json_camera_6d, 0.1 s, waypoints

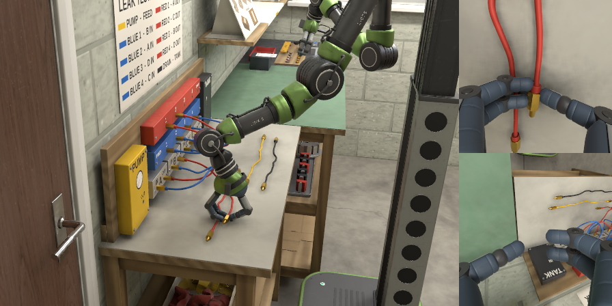R 282 -386 2083, -32 95 6, -3 5 -100, 25, tips 0 -22 130, 12 20 131, -12 20 130. L -7 187 1465, -9 91 41, 97 18 -18, 8, tips 0 12 127, 12 -11 130, -12 -14 129. Base. Camera 1614, 2 -92 -40
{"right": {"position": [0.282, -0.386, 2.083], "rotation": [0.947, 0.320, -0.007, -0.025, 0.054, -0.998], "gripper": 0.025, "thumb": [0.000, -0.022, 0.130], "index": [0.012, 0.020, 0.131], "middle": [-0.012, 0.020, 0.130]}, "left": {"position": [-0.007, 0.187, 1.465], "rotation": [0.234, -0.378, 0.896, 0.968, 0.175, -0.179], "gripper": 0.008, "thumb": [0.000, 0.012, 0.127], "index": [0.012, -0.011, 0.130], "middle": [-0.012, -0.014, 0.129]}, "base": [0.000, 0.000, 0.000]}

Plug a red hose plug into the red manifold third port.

{"right": {"position": [0.282, -0.386, 2.083], "rotation": [0.947, 0.320, -0.007, -0.025, 0.053, -0.998], "gripper": 0.025, "thumb": [0.000, -0.022, 0.129], "index": [0.012, 0.021, 0.130], "middle": [-0.012, 0.021, 0.130]}, "left": {"position": [-0.005, 0.180, 1.462], "rotation": [0.233, -0.382, 0.894, 0.969, 0.168, -0.181], "gripper": 0.000, "thumb": [0.000, 0.001, 0.120], "index": [0.012, -0.001, 0.125], "middle": [-0.012, -0.004, 0.125]}, "base": [0.001, 0.000, -0.001]}
